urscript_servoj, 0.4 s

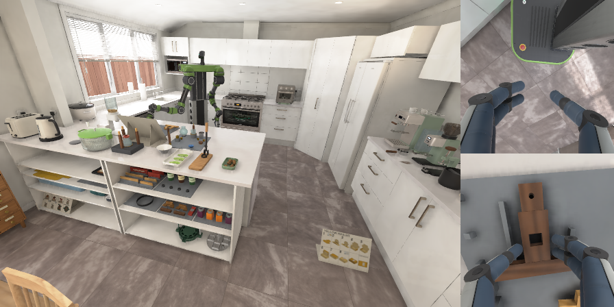R joints 82 19 90 20 -74 150, 194 -766 937, 0 0 -100, -63 78 0, 46, tips 0 -32 145, 12 31 147, -12 31 147. L joints -5 -51 116 3 -105 4, 36 218 762, 0 0 -100, -100 0 0, 40, tips 0 29 145, 12 -28 146, -12 -28 146. Torso joints 688. Base. Camera 2449 -1266 1675, -73 53 -44, 57 82 4
servoj([1.4313, 0.3300, 1.5661, 0.3545, -1.2867, 2.6110]) # right
rq_move(162) # right
set_thumb([0.000, -0.032, 0.145]) # right
set_index([0.012, 0.031, 0.147]) # right
set_middle([-0.012, 0.031, 0.147]) # right
servoj([-0.0793, -0.8870, 2.0205, 0.0521, -1.8309, 0.0780]) # left
rq_move(175) # left
set_thumb([0.000, 0.029, 0.145]) # left
set_index([0.012, -0.028, 0.146]) # left
set_middle([-0.012, -0.028, 0.146]) # left
set_torso([0.688])
set_base([0.000, 0.000, 0.0000])

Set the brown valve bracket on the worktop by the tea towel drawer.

rq_move(220) # right
set_thumb([0.000, -0.014, 0.141]) # right
set_index([0.012, 0.017, 0.144]) # right
set_middle([-0.012, 0.016, 0.144]) # right
servoj([-0.0809, -0.8871, 2.0206, 0.0531, -1.8306, 0.0795]) # left
rq_move(174) # left
set_index([0.012, -0.027, 0.147]) # left
set_middle([-0.012, -0.027, 0.147]) # left
set_base([0.000, 0.000, -0.0002])
